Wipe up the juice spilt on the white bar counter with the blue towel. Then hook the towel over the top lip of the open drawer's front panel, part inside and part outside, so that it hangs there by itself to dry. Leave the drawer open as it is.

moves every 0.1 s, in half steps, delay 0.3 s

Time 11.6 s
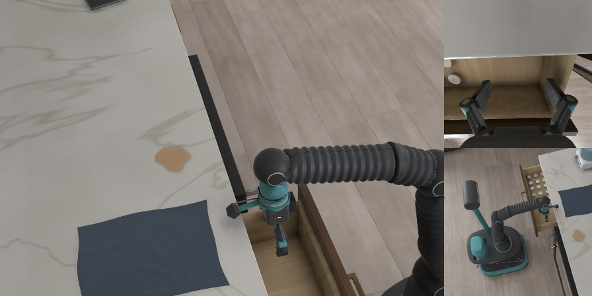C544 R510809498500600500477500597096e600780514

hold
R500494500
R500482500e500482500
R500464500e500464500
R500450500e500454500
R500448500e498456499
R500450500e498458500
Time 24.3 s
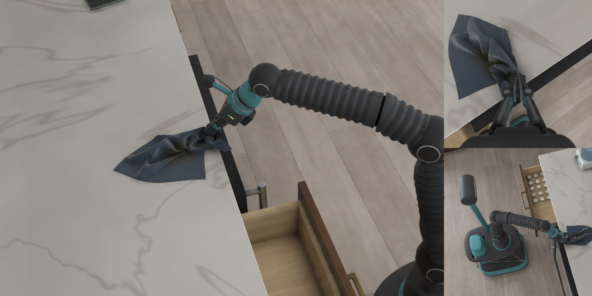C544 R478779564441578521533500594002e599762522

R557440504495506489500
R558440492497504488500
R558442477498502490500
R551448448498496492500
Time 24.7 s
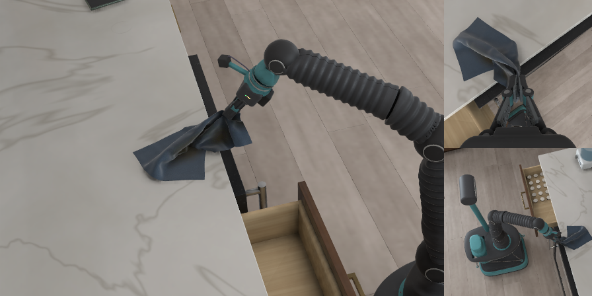C544 R490767566447583520537501593002e601761522

R543456423496490493500
R532464405499484494500
R524474397499482496500
R520478392497482497500
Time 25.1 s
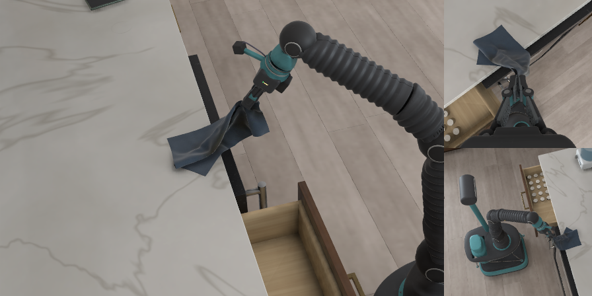C544 R501756556452586518535500594002e605761520

R522478391497482497500
R520478392497480497500
R520478390500480498500
R519480388500480498500
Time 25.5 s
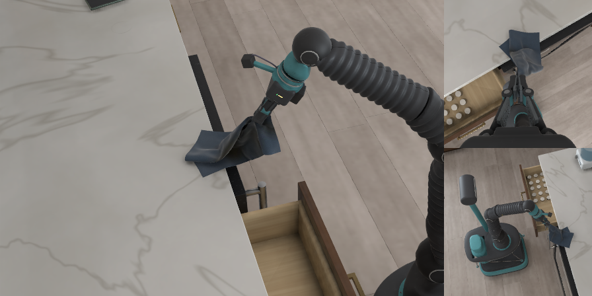C544 R506751534452587512523500597002e609760517

R521480387497480497500
R520480390497480497500
R520482392497480497500
R523492395499478496500
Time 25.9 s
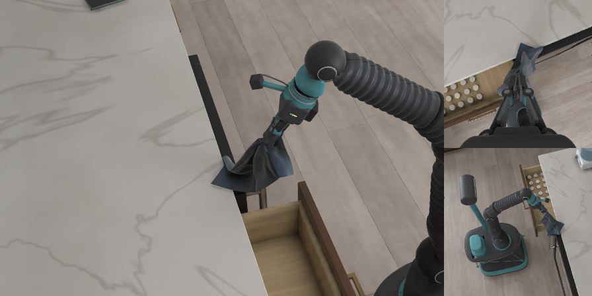C544 R511746511453588505509499600003e610760516

R527510404499476494500
R532542438499474490500
R535566475499474488500
R532568498499478490500
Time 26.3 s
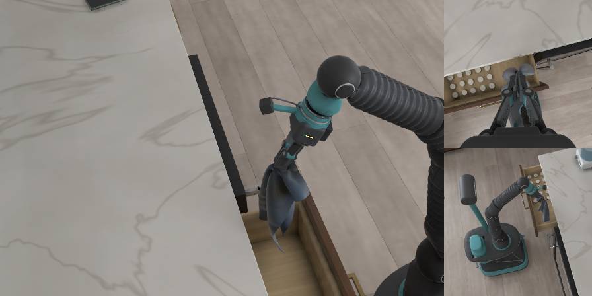C544 R516745490455589498494499600003e608760514

R526554504500484492500
R513530503
R504510501
hold
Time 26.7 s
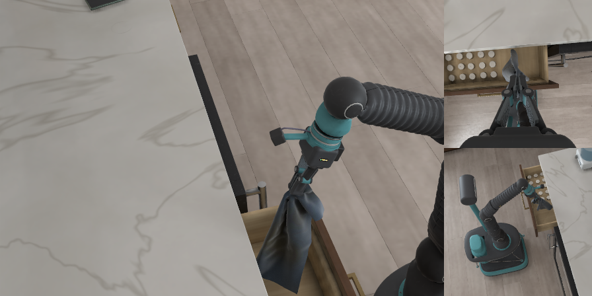C544 R523758487462592492479500598002e619760517

hold
hold
hold
hold
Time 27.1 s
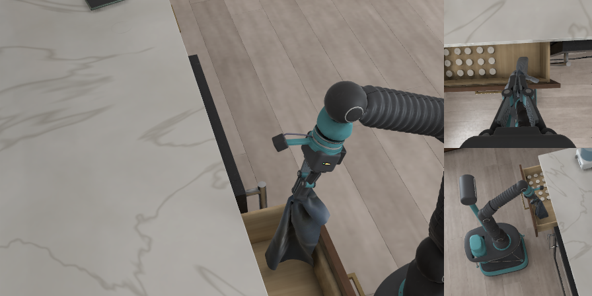C544 R523759487463593492478500598002e620760518

hold
hold
hold
hold
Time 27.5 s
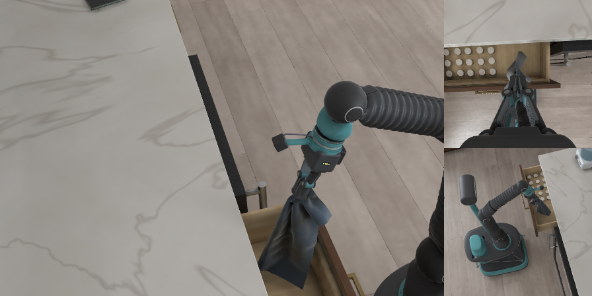C544 R523759487463592492478500598002e620760518

hold
hold
hold
hold
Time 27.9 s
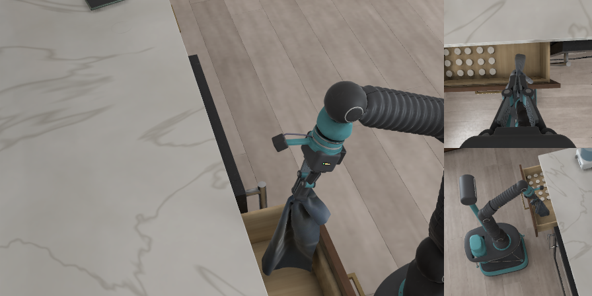C544 R523759487463592492478500598002e620760518

hold
hold
hold
hold
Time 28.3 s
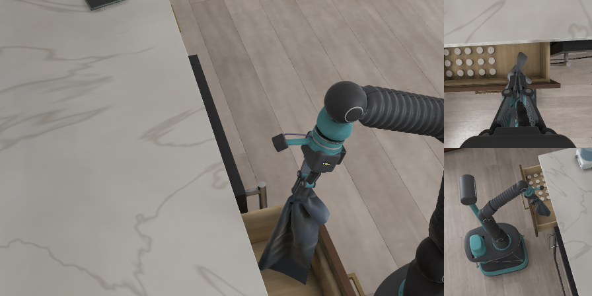C544 R523759487463592492478500598002e620760518

hold
hold
hold
hold
